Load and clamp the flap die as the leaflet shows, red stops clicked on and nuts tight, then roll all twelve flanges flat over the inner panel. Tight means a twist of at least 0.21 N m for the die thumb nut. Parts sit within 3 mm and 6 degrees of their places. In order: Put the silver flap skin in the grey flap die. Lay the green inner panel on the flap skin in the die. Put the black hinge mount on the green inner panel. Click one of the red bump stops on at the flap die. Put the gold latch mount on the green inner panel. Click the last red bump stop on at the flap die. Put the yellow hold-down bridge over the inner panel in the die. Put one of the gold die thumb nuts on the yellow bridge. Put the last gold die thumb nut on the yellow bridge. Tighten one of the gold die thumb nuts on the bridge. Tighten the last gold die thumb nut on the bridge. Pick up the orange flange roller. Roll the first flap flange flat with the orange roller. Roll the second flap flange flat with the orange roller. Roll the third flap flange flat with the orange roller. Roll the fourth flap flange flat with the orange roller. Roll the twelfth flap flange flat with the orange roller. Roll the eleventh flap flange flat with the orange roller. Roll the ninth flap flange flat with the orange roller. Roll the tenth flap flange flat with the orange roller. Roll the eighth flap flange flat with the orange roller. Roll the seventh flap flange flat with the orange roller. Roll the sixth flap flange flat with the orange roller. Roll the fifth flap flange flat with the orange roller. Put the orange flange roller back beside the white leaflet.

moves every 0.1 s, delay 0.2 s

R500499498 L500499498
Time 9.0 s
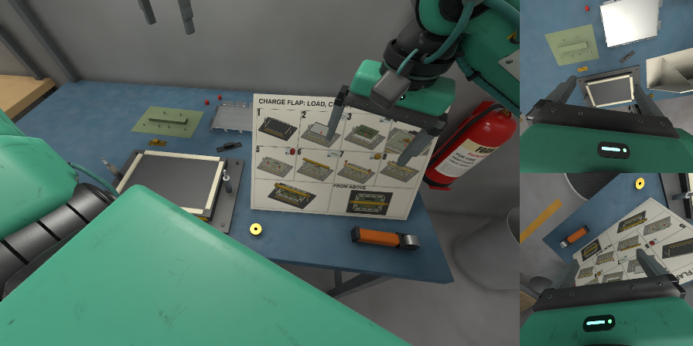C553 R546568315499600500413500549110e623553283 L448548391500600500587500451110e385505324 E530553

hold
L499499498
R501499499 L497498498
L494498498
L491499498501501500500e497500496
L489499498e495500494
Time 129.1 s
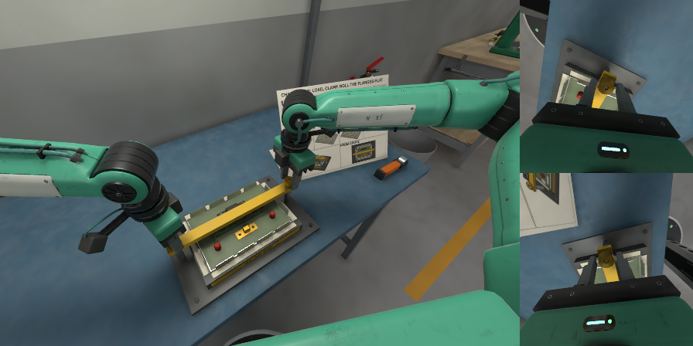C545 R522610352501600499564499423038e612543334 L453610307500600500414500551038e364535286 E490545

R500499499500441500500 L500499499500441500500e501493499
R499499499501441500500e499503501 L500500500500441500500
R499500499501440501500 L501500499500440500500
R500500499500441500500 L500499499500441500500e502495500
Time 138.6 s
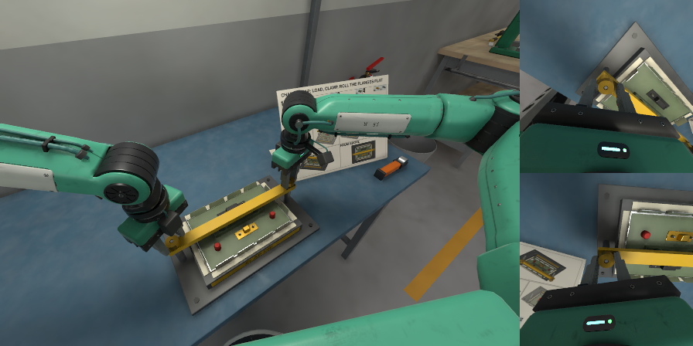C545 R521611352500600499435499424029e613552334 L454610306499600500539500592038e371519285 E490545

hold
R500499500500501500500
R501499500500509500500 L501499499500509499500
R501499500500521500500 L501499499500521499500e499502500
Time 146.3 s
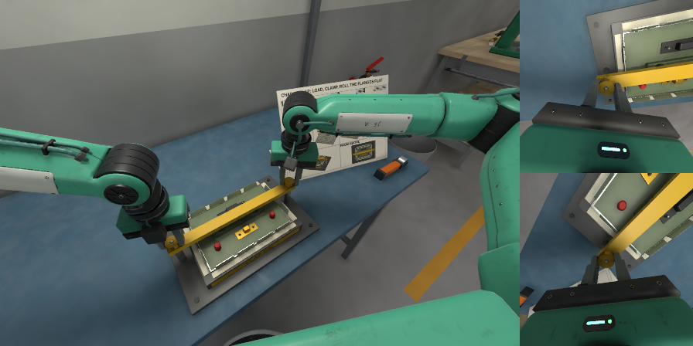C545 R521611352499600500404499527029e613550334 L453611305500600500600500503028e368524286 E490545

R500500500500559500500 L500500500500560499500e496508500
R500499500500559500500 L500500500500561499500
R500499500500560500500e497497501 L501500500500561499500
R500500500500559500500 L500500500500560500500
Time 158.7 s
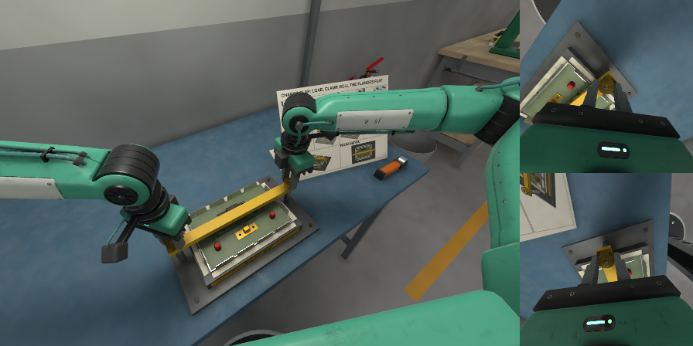C545 R522612352500600499543499410029e612546334 L453611307500600500406500533029e365537287 E490545

R500499500500504500500 L501499499500504500500
R501499500500508500500 L500499499500507500500
R501499500500510500500 L500499499500508500500
R501499500500511500500 L500499499500509500500
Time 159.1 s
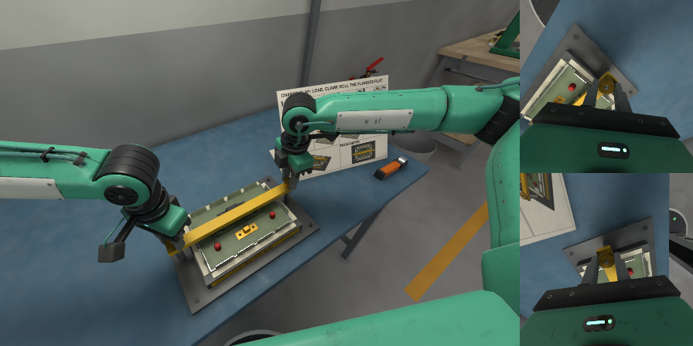C545 R522612352500600499538499408029e612546334 L453611307500600500407500537029e364537287 E490545

R501499500500511500500 L500499499500509500500
R500499500500510500500 L500499499500508500500
R500499500500507500500 L500499499500505500500
L500499499500503500500
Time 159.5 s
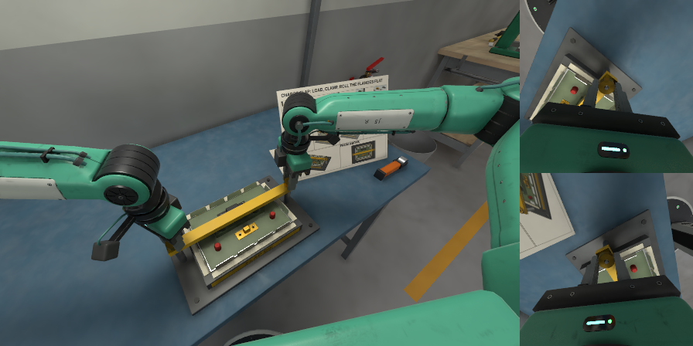C545 R522612352500600499524499403029e612546334 L453611307500600500412500547029e364537287 E490545

hold
hold
hold
hold
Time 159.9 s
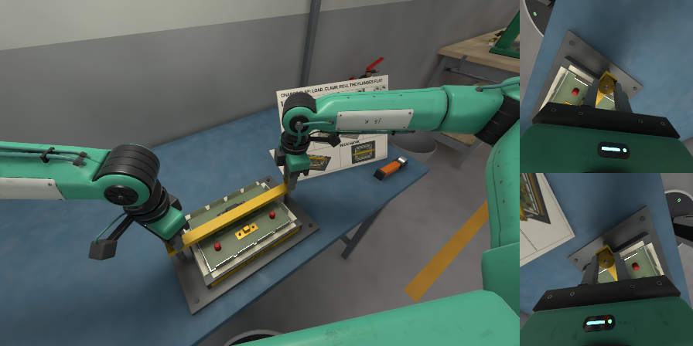C545 R521612352500600499520499402029e612546334 L453611307500600499413500550029e364537287 E490545

hold
hold
R501499500500500500514
R501499500500500500509
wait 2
R500499499501495499500
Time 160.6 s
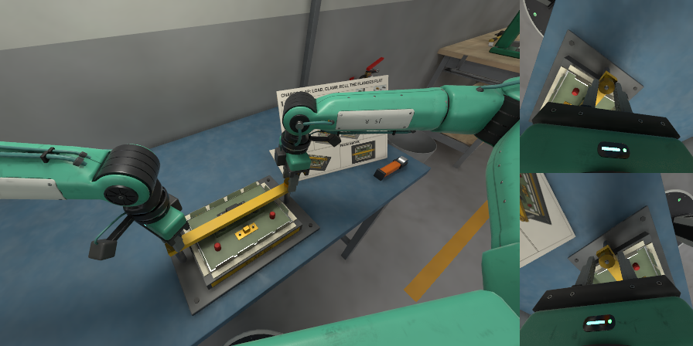C545 R522612352500600499519499402038e612546334 L453611306500600499413500550029e364537287 E490545

R500499499501485500500e497499501
R499499499500473500500
R500499499500462500500
R500500499500456500500
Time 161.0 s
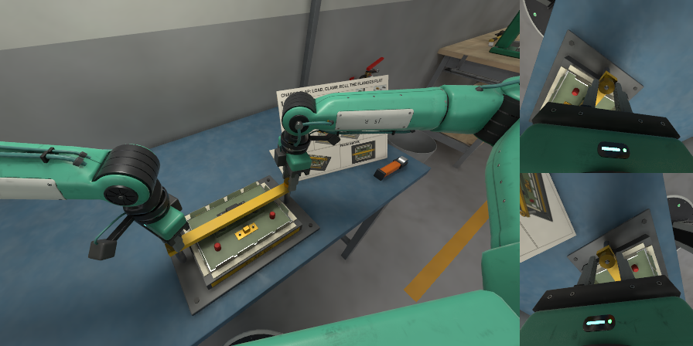C545 R522612352500600500534500406038e612545334 L453611307500600499413500550029e364537287 E490545

R500500499500453500500e499502501
R500499499500458500500
R500499499500467500500
R500499499500479500462
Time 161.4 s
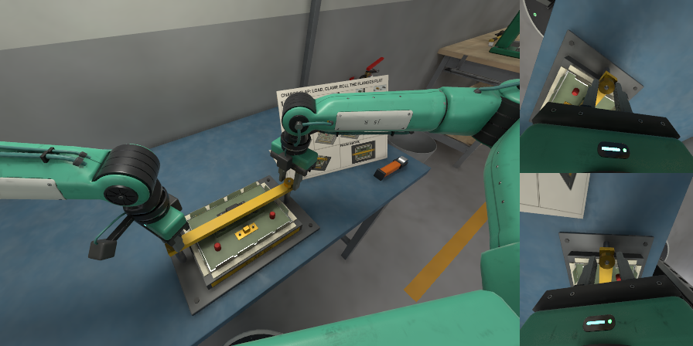C545 R522612352501600500583499445038e612546334 L453611306500600499413500550029e364537287 E490545

R500499499500491500500
hold
hold
R500499499500502500500
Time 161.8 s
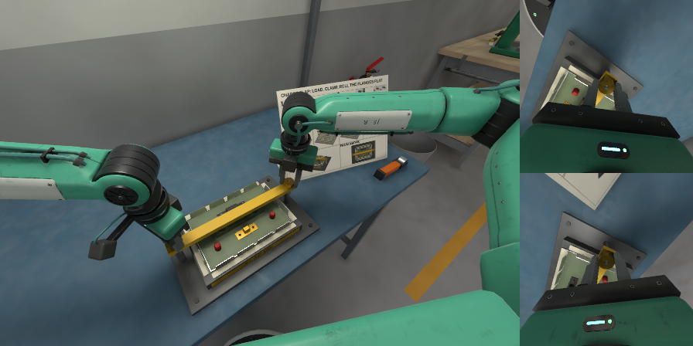C545 R522612352501600500595499468029e612547334 L453611307500600499413500550029e364537287 E490545

R500499499500506500500
R500499498501509500500
R500499498501511500500
R500499499500509500500
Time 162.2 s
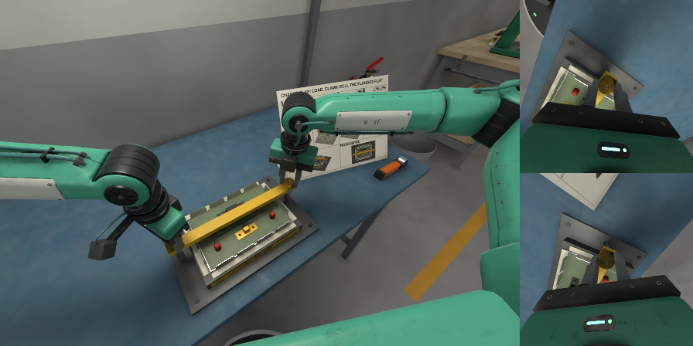C545 R522612352501600500592499462029e612547334 L453611306500600499413500550029e364537287 E490545

R500499499
hold
hold
R500499499500505500500
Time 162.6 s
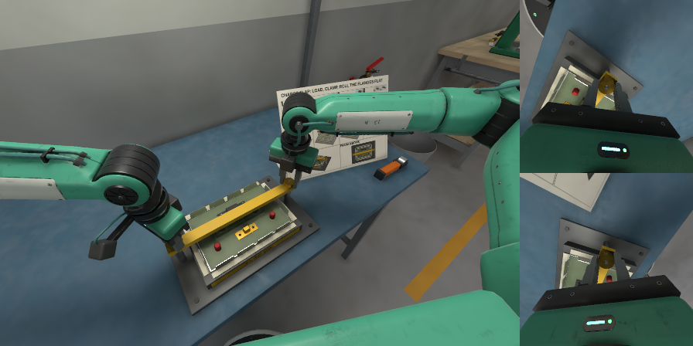C545 R522612352501600500589499455028e612547334 L453611307500600500413500550029e364537287 E490545

R500499499500509500500
R500499499500510500500
R500499499500509500500
R500499499500507500500
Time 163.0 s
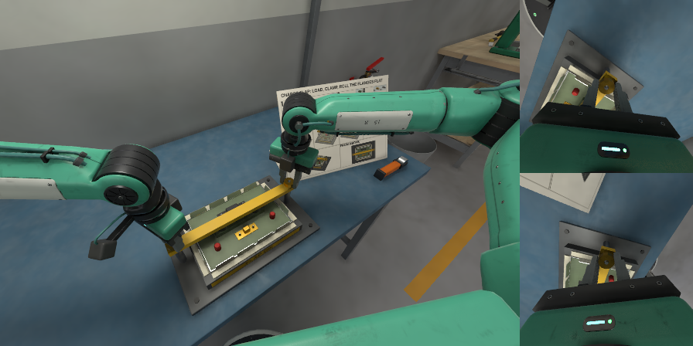C545 R522612352501600500585499447028e612547334 L453611307500600500413500550029e364537287 E490545

hold
hold
R500499499500501500514
R500499499500501500513
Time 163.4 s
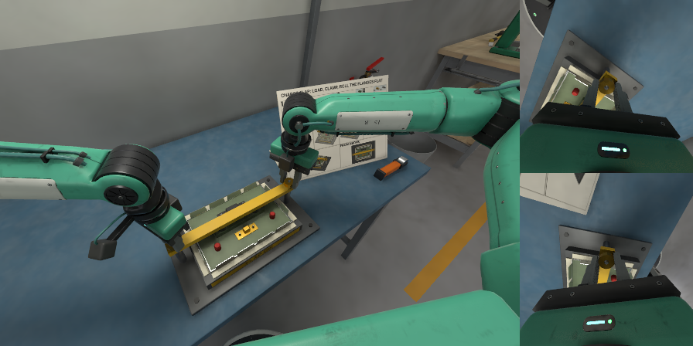C545 R522612352501600500582499443028e612547334 L453611307500600499413500550029e364537287 E490545

hold
hold
R500497499
R502486500501500500500e501491498
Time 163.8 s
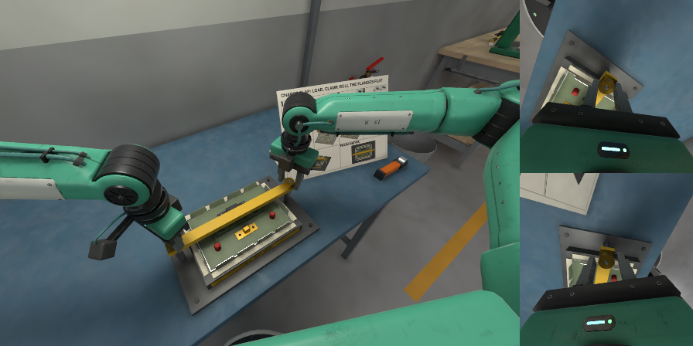C545 R522612352501600500582499442041e612547334 L453611307500600499414500550029e364537287 E490545

R508476502502500499511 Le502497500
R527477510503502497500
R547486518505504496500
R558494522507506495500
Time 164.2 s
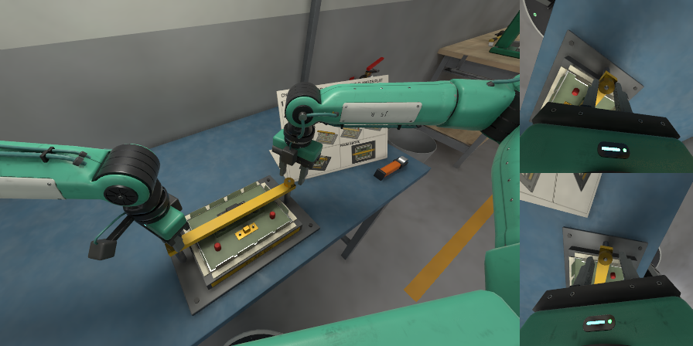C545 R527604354502600502581499441052e616543331 L454611307500600500413500550029e365536287 E490545

R560499522508507494500e532501474
R560502523509507492500
R560504524509507491500
R560506524509507491500
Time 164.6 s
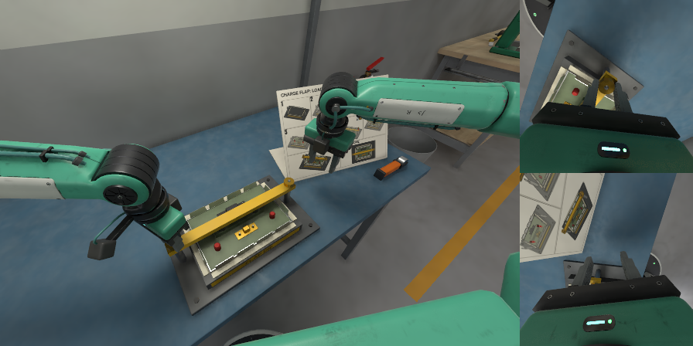C545 R551603364511599513575500434052e630543320 L453611307500600500414500550029e364536287 E490545

R560506523510508490500e520506479
R560506522510508490500e516504481
R560506523509508490500
R560506522509508490500
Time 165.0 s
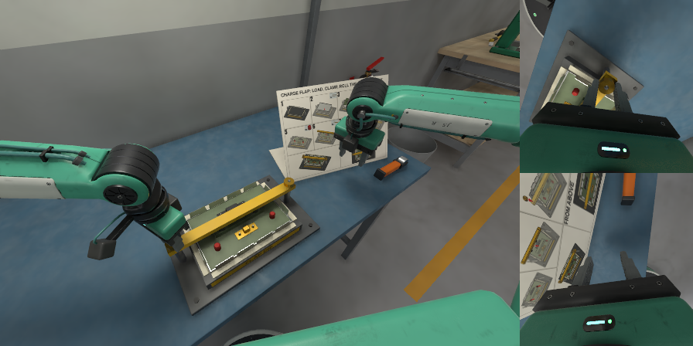C545 R577606375526594523567500426052e640546310 L453611307500600499414500550029e364536287 E490545

R561507520508507489500
R560507519508507490500
R559508520507507491500e507505490
R556512521506506491500e505504493
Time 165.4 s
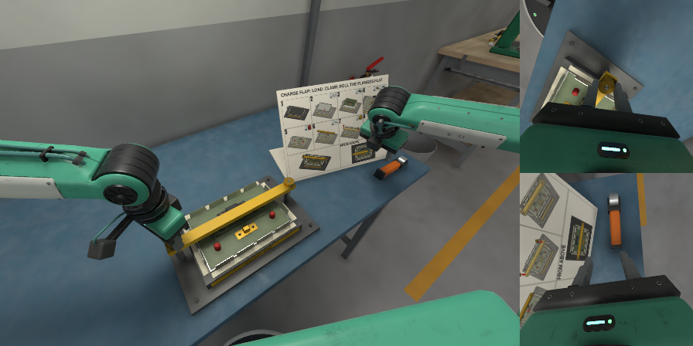C545 R603609384541586530559500419052e646550302 L453611307500600499414500550029e364536287 E490545

R550516520505504492500e501505499
R535521513503503495500
R517521506502501497500
R504513502
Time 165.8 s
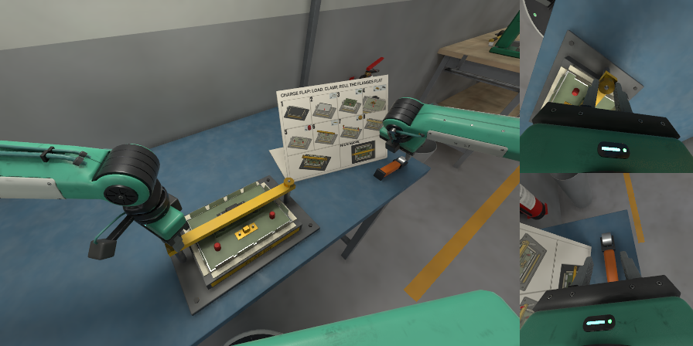C545 R623617392552580532553499415052e648553300 L453612307500600499414500550029e364536287 E490545

R500504500
hold
hold
hold
hold
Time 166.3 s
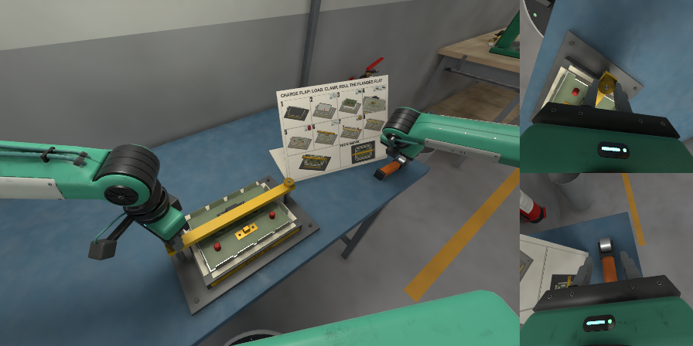C545 R624620393553578533553500415052e647554301 L453612307500600499414500550029e364536287 E490545

R499498499
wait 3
R497511499
R496523498500500500481
R497528498
R499523498
R500513499
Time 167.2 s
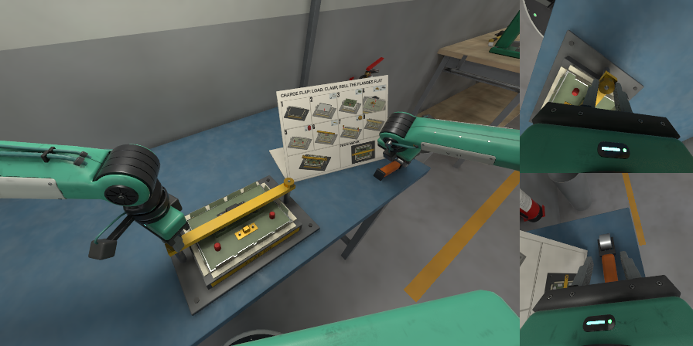C545 R623627393553578532553500415037e646556302 L453612307500600499414500550029e364536287 E490545

R501504500
R502499500
R503498500
hold
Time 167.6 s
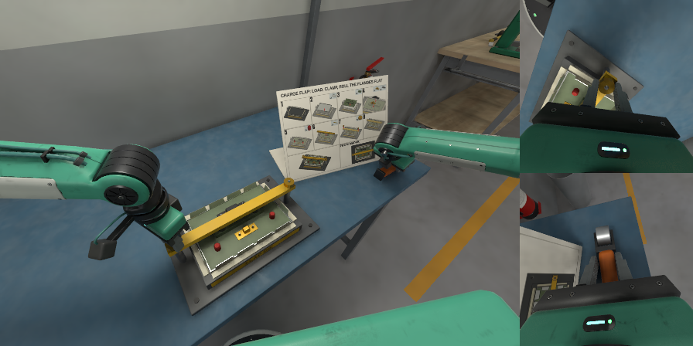C545 R624632393553578532553500415033e646557303 L453612307500600499414500550029e364536287 E490545

hold
R500499499501500500467
hold
hold
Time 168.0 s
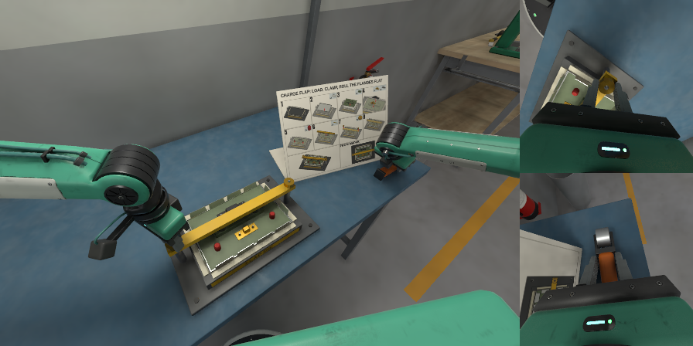C545 R624632393553579533553500415033e646557303 L453612307500600499414500550029e364536287 E490545

hold
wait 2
L500499499500500500515
L500499499500500500512
hold
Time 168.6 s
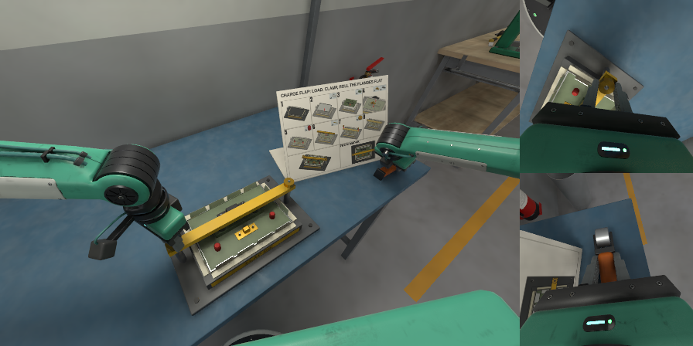C545 R625632393553578533553500415028e646557303 L453612307500600499414500550029e364536287 E490545

hold
R500491498500499500500 L499492499
R501478496500496500500 L498478500
R498461495500488501500 L492462502
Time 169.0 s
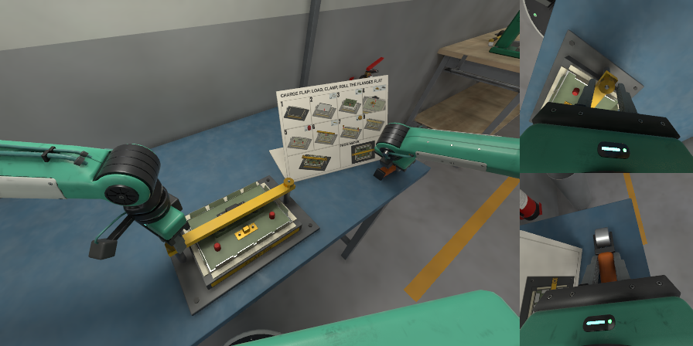C545 R624632393553578533553500415028e646557302 L453611307499600499414500550041e364536287 E490545

R493446493499479501500e515491471 L481451505
R486439493499473501500e515492469 L472446509501500500500
R479439493499469501500e512496472 L468446513
R472445493499467501500 L471453514
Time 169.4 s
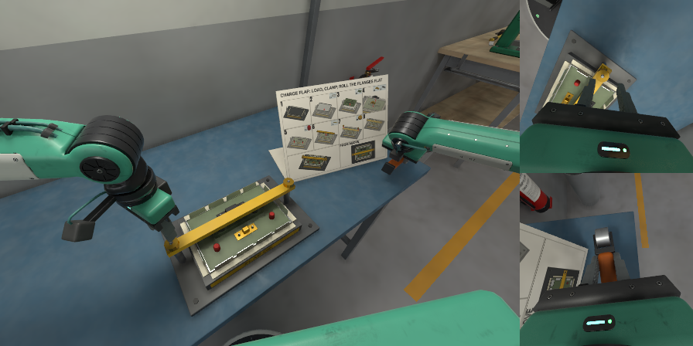C545 R623615391543580543571500429028e652554290 L448594309500600500414500550041e359529276 E490545

R466451493498466501500 L477465511e493493484
R460457493498466501500 L485479507e496494490
R455462492498466500500 L492491502
R452469492498466500500
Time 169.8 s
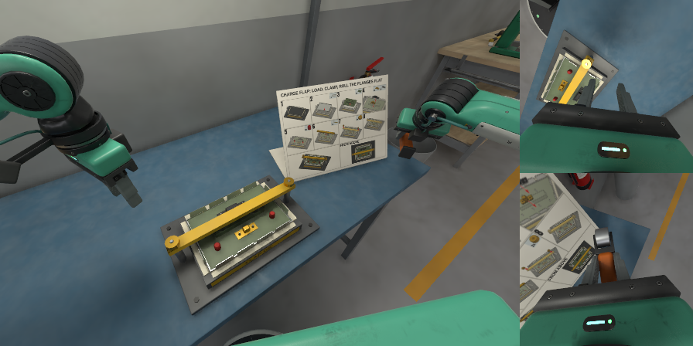C545 R611593388517582555596500470028e656553282 L437576314500600500414500550041e355526268 E490545

R451474494498466500500
R450479494498466500500
R449483493498466500500
R448485493498466500500e489487522
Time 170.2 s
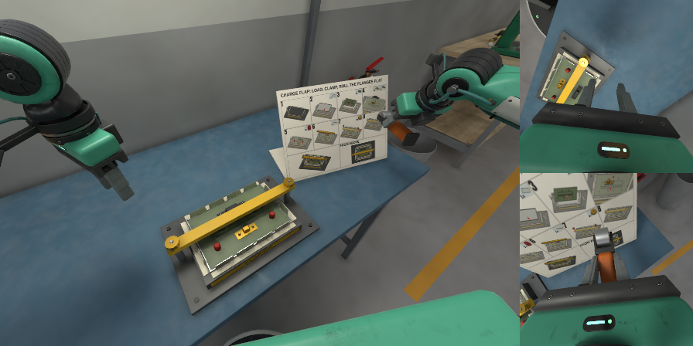C545 R591581386489584554598500520028e655551286 L436575315499600500414500550041e355526268 E490545

R450487494498466499500e487486525
R452487494499466499500e485485526
R453488493499466499500
R454487492499466499500
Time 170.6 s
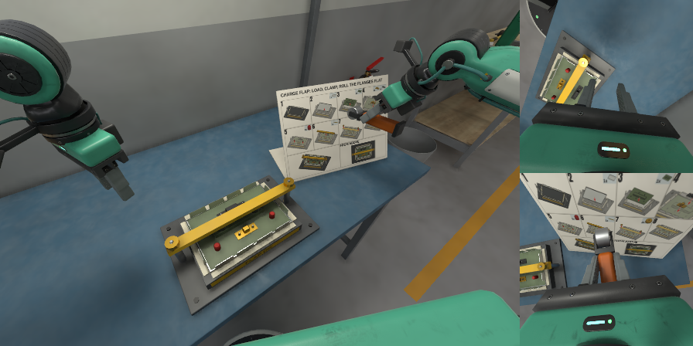C545 R570576383466585540576500565028e650545295 L436575315499600500414499550041e355526268 E490545

R456488492499466498500
R457489493499466498500
R456489493499466498500e469486536
R456489492500466498500
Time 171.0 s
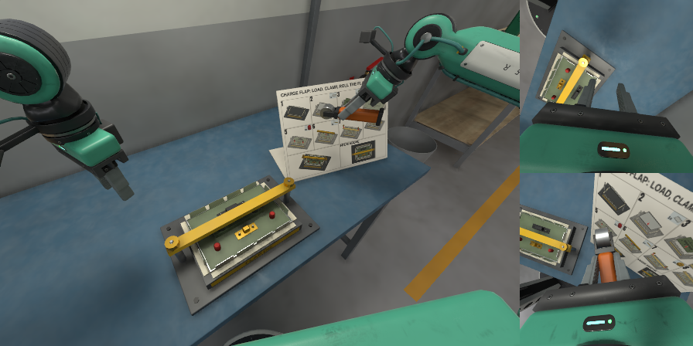C545 R551572380454587518535500594028e640541308 L436575314499600500414499550041e355526268 E490545

R456488492500466498500
R457489492500467498500
R457488492501467498500
R457489492501466498500
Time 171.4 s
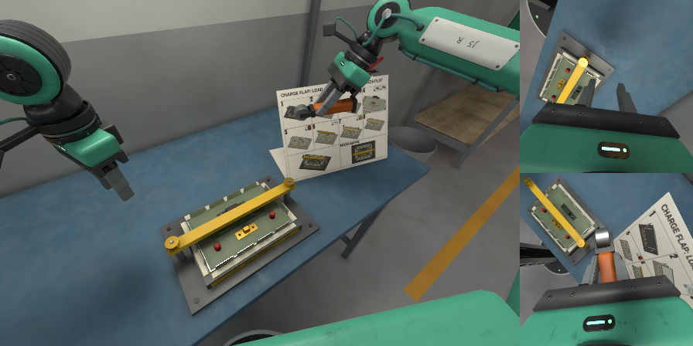C545 R533568377454588493485500599028e625536322 L436575314499600500414499550041e356526268 E490545

R458489493501466498500e449491530
R457492493502467499500e447492527
R456495493502467499500e443494525
R456502493502467499500e441499523
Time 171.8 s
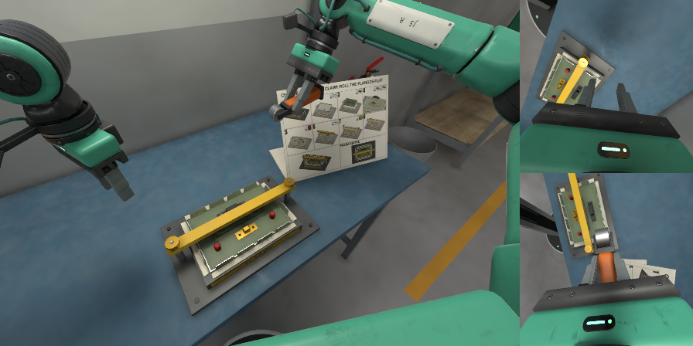C545 R515564374465590473439500580028e604532335 L437575314499600500414499550041e356526268 E490545

R457509494502466499500e440503520
R460518494502466499500e443508516
R464527495503467499500e446512513
R471537496503467500500e454518510
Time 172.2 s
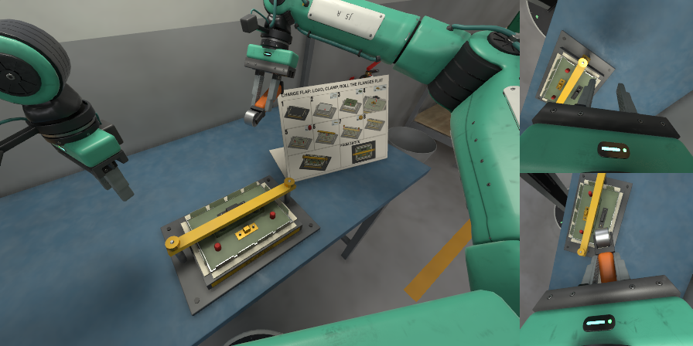C545 R497567371483591462409500540028e580533343 L437575314499600500414499550041e356526268 E490545

R478544496502466500500e460522508
R487552497502467500500e468525507
R494559499503467501500e478527505
R499560500502469501500
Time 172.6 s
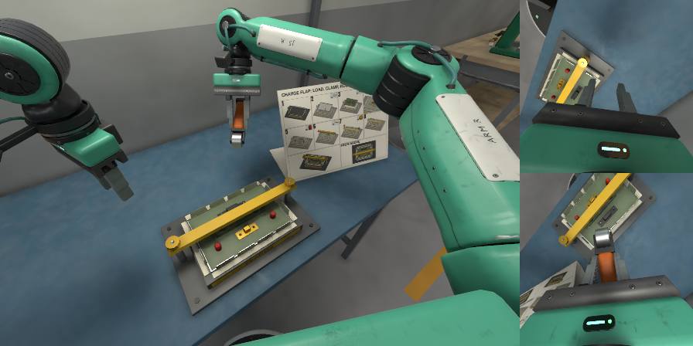C545 R485584370503592462400500491028e564542346 L437575314500600500414500550041e356526268 E490545

R503555501502473501500
R503544501501480501500
R503532499501489501500
R501518498501495501500
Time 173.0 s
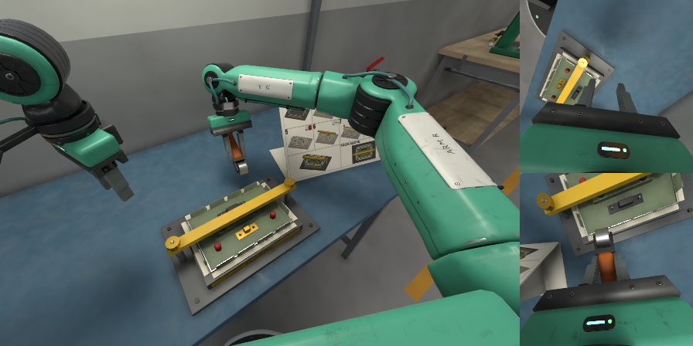C545 R484609370517594469413500451028e559553347 L437575314500600500414500550041e356526267 E490545

R501507499
R501499499500500500500
hold
hold
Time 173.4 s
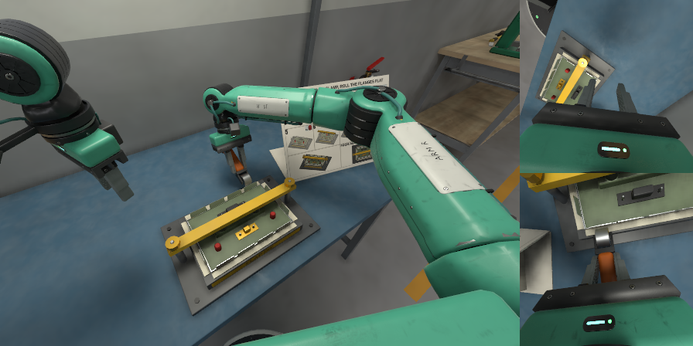C545 R484617370519594471417500445028e559555348 L437575314500600500414500550041e356526267 E490545

hold
hold
R502498499 L503499499
R503498499
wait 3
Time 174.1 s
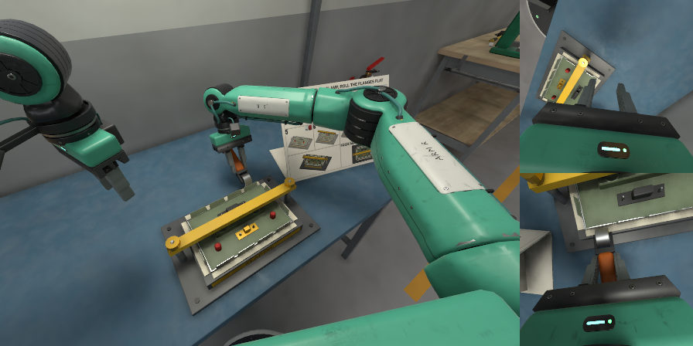C545 R485617370519594471417500445028e559555348 L437575314500600500414500550041e356525268 E490545

R503497496
R505496493499499500500
R505495492
R505495492500500500500
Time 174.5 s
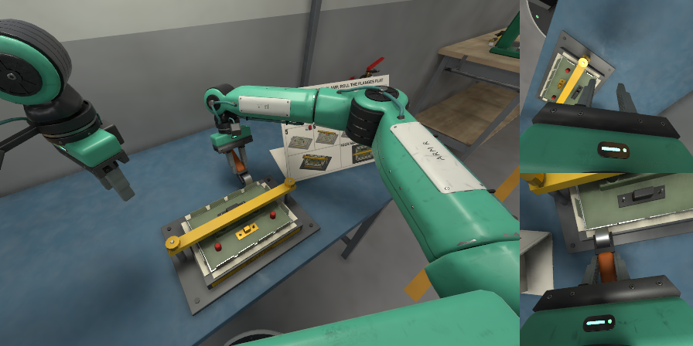C545 R486616369519594471417499444028e561555348 L437575314500600500414500550041e356525268 E490545

R504494493504500502500
R504493494508500505500
R504492494512500508500
R505491494515500510500
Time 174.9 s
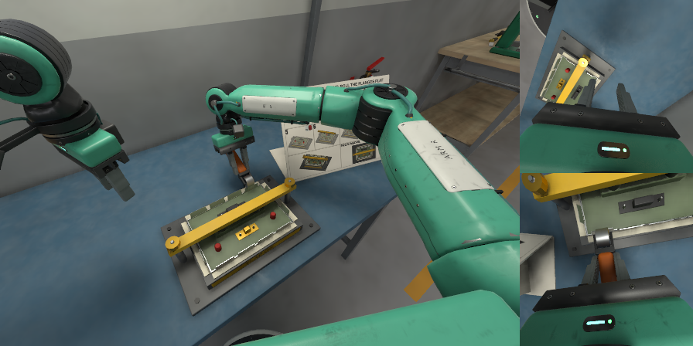C545 R487615367516596476417500444028e566554348 L437575314500600500414500550041e356525268 E490545

R505490493515500511500e531490496
R506491492515500511500e530491495
R505491492516500510500
R505494491516500510500
